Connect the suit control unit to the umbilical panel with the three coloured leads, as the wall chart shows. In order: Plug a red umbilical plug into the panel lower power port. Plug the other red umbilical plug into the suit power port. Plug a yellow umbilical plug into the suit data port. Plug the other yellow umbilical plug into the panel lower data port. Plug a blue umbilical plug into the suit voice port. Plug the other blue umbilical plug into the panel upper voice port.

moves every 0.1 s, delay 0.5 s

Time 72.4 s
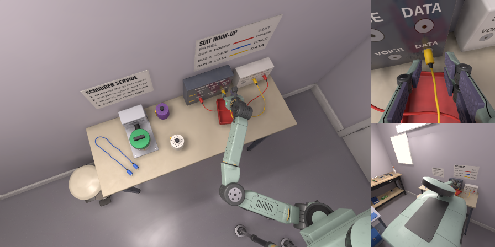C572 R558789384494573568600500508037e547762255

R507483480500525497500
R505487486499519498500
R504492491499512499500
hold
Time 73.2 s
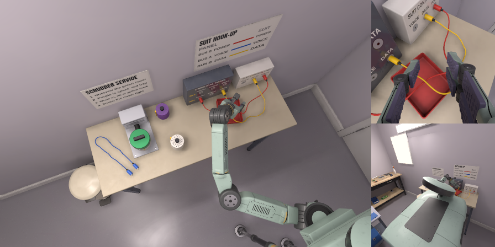C572 R564770365551569551575494434043e545768253

hold
R500501500
hold
R500501500
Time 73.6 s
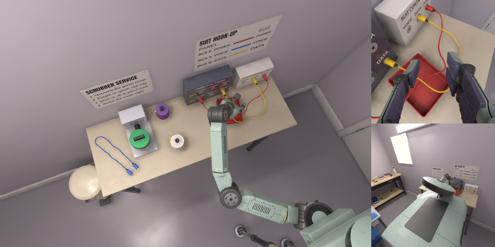C572 R564768363554569549572493430043e546768255

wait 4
B500502500
B501505500
R499500500 B502508500
B503510500
B504513500
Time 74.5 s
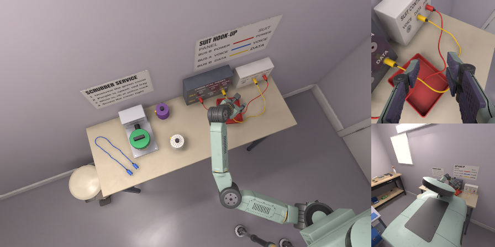C572 R564769363554569549572493430043e546768255

B505515500
B505517500
B506520500
B506523500
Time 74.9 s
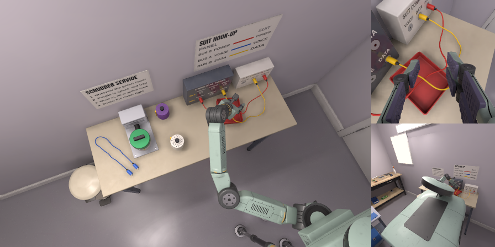C572 R562769363554569549572493430043e544768254

B507525500
B508526500
B508528500
B509531500
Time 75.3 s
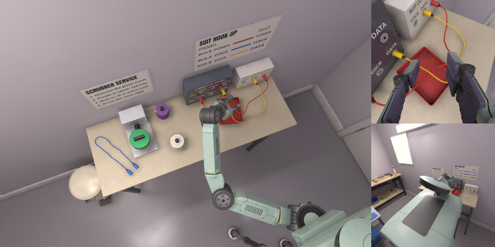C572 R555769362554569549572493430043e538768253

B509534500
B510535500
B510536500
B511537500
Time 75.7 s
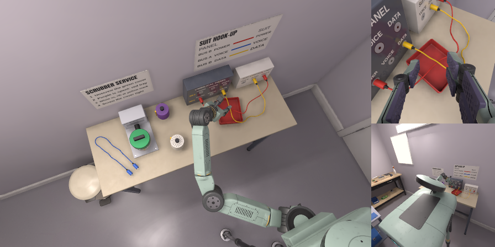C572 R544769360554569549572493430043e527768251

B512540500
B512540500
B512542500
B512543500
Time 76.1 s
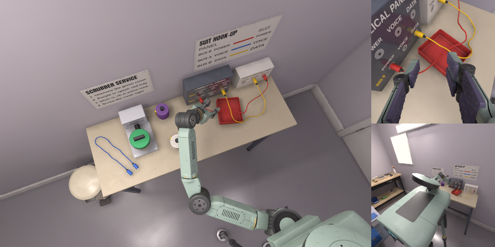C572 R529769357554569549572493430043e513768249

B512544500
B513545500
B513546500
B514547500
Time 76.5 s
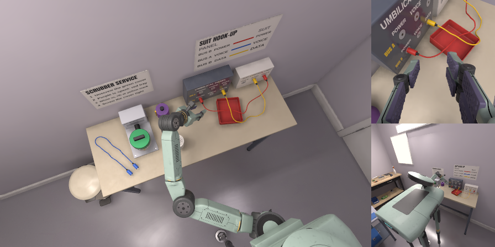C572 R512769355554569549572493430043e495768246

B514547500
B513546500
B513546500
B513547500
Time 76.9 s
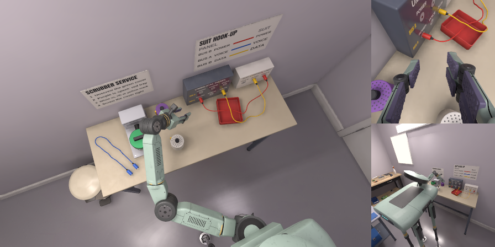C572 R492769351554569549572493430043e476768243

B514547500
B513546500
B513545500
B513545500
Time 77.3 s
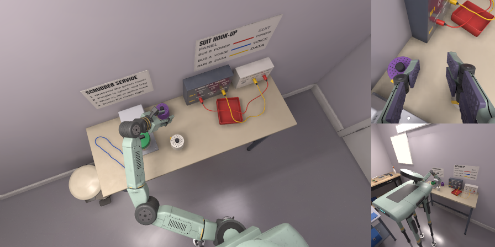C572 R472769348554569548572493430043e456768239

B513545501
B512543500
B512542500
B512541500
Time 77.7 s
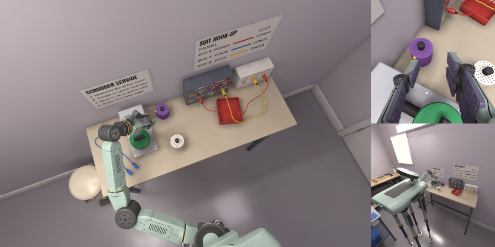C572 R451769344554569548572493430043e435768236

B512541500
B511539500
B510536500
B510534500
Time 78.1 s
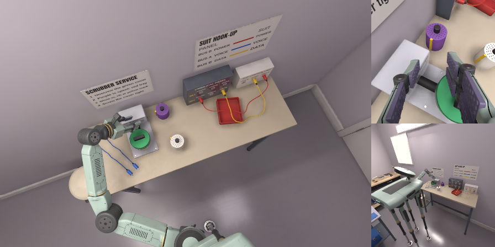C572 R432769341554569549572493430043e415768232

B510533500
B509532500
B508530500
B508527500
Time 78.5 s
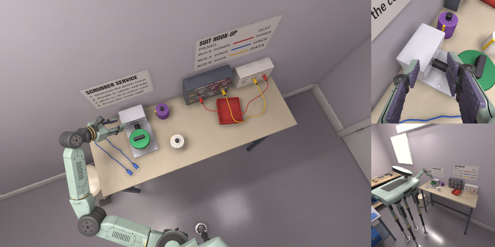C572 R414769338554569549572493431043e398768229

B507525500
B507523500
B506521500
B505519500
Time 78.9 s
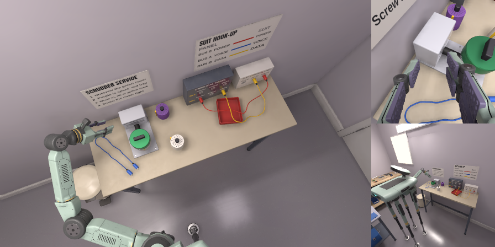C572 R400769335554569549572493430043e383768227

B504516500
B504513500
B504511500
B503509500
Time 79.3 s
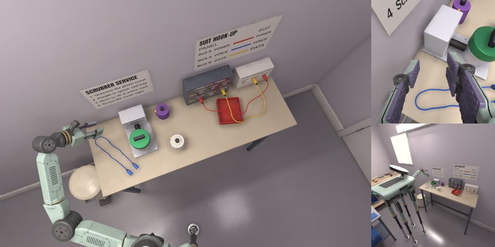C572 R389769333554569549572493430043e372768225

B501506500
hold
hold
hold
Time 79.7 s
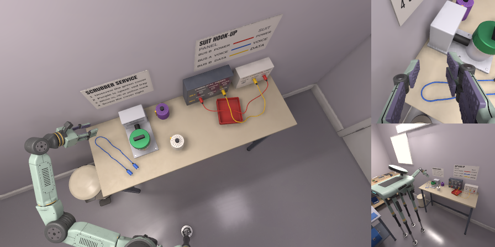C572 R382769332554569549572493430043e364768224

hold
hold
R503501497500503500500
R507503493500507500500
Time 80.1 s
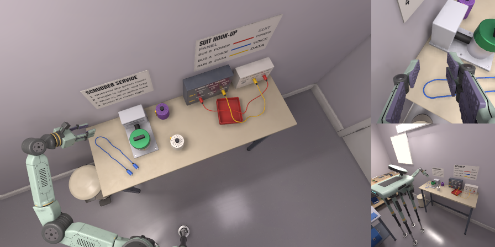C572 R380769332554569549572493430043e362768223

R513506488499513500500
R517509483499519499500
R521512478499524499500
R523513475498527500500
R525512474498528500500
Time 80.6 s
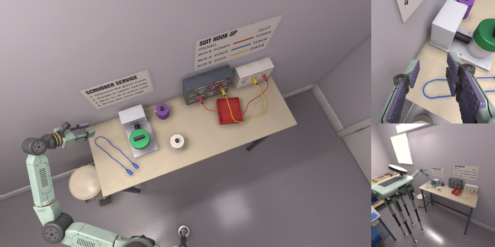C572 R381769331554569548570493429043e362768223

R525513473498529500500e503494509
R525514473498530500500e503484506
R525513473498529500500e503477503
R525513473498529500500e504477504
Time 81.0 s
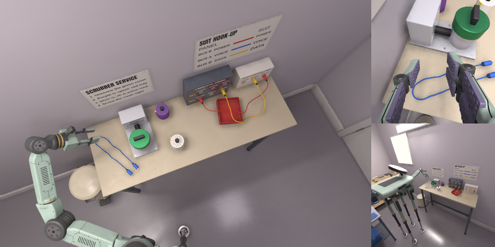C572 R387773324565569532550492414043e362772226

R523512473498529501500e506474506
R523513472498529501500e507475507
R523514473498528501500e508477509
R521516476499526501500e508479509
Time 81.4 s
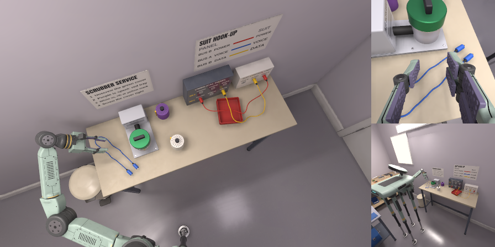C572 R398778313572570501511490401043e364770229

R518519480499522501500e507485508
R515520484499517501500e505492507
R512519489499513500500e503500506
R509516494500508500500e502501505
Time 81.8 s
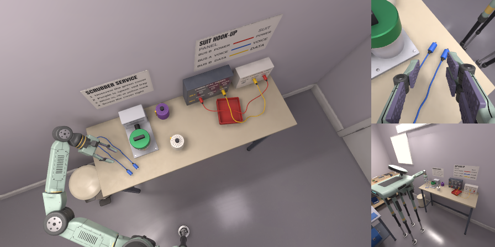C572 R408784301565570470470488406043e366760231

R505511497500504500500e501499502
R502505498
hold
hold
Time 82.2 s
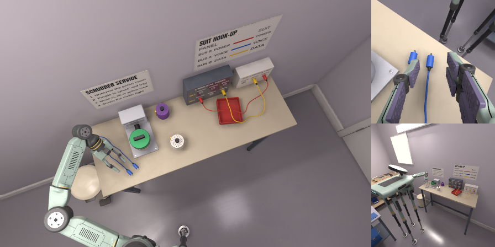C572 R416792292551570450441486421043e368754234

hold
hold
R502504499500500500489
R504509498
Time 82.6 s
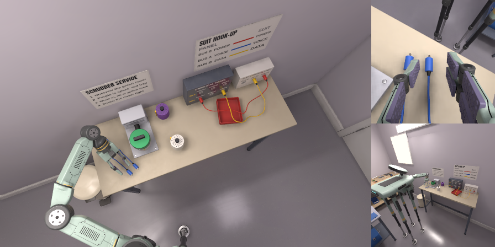C572 R418797290546570445434486426043e369754235

R505515497500501500500
R506519496
R504519497
R502517498
R501512499
R500508500
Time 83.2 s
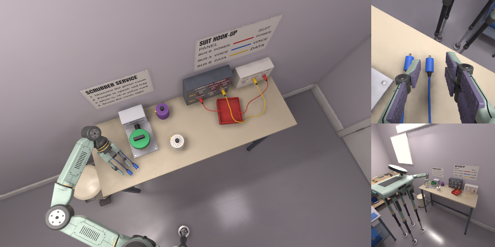C572 R419798290546570446434486426036e369755235

hold
hold
R500500500500500500468
hold
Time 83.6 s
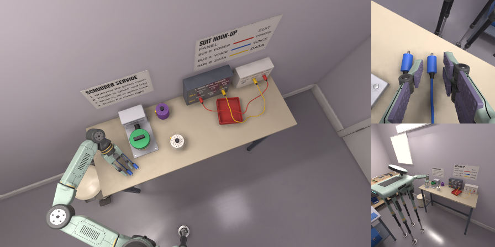C572 R421806288546570445434486427032e368759235

hold
hold
hold
hold
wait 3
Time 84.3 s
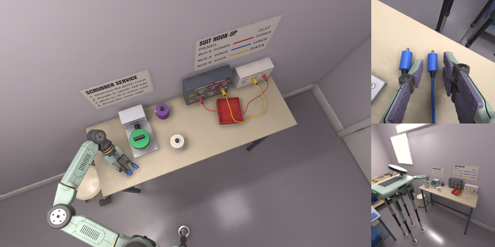C572 R421808288546570445434486427032e368760235

hold
hold
hold
R501496500500499500500e501494499
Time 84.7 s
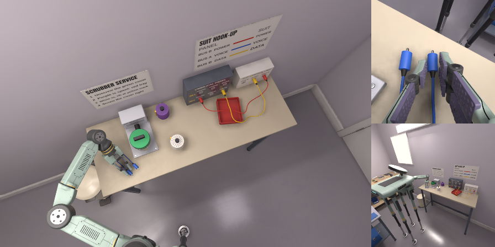C572 R421808288546570445434486427017e368760235

R500490501500497500500
R499479503501494500500
R497469505501490499500
R495459510501483499500e499480485
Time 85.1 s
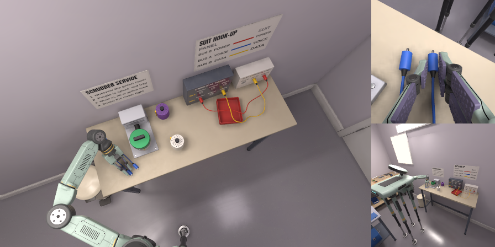C572 R421808288546570445434486427017e368760235

R493452514500477498500e499477480
R491447518501473497500e500475477
R489446520502471497500e501475476
R487444523502469498500e499484476
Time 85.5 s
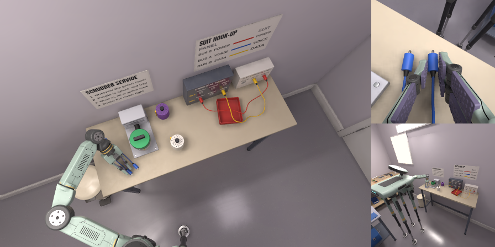C572 R421804289548570448437486424017e368757234

R488444522503469498500e496496479
R488445523503469497500e495501481
R488446522503469498500e497498485
R487445522503469499500e499496487
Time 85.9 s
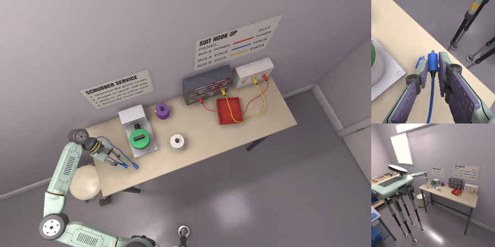C572 R418784294563569466463488408017e367748226

R487443523504469499500e501493490
R487444523504469499500e503491494
R487445523504469500500e504492500
R488452520503473500500e504494506
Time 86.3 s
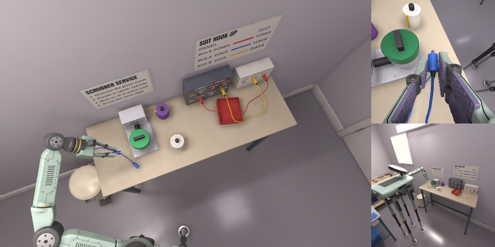C572 R413760304573568500507492401017e366743217

R489458517503476500500e504494509
R492470512502483500500e505492505
R495481508502489501500e504494504
R498491505e502497503
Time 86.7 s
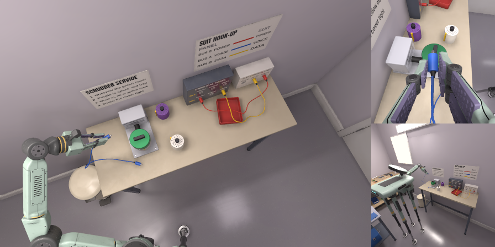C572 R407736314566567536551496414017e367740213

Re500501501
hold
hold
hold
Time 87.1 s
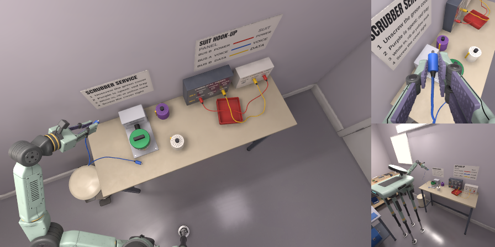C572 R403718321550565558576499435017e369736216

hold
B499498500
B498495500
B497491500
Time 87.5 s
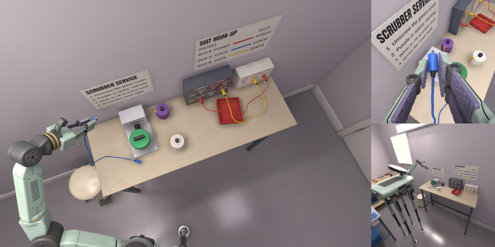C572 R403716322547565561579500439017e370736217

B496489500
B494486500
B493483500
B492480500
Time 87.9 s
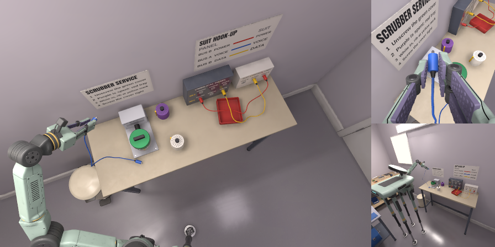C572 R403716322547564560579500439017e370736217

B492478500
B491476500
B490473500
B489471500
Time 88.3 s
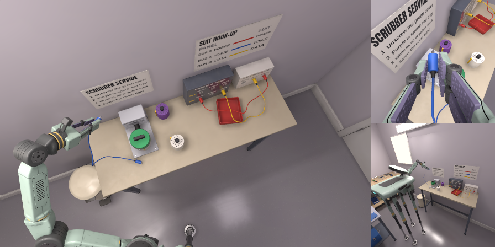C572 R407716322547565560579500439017e375736217

B488469500
B487467500
B486465500
B485463501
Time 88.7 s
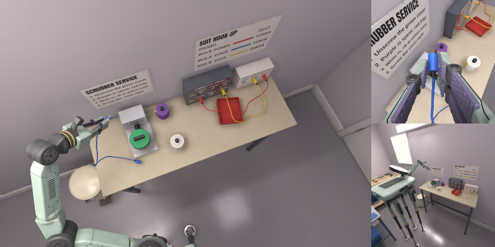C572 R417716323547565560579500439017e384736218

B485461501
B484459500
R500500500 B484458500
B483457500
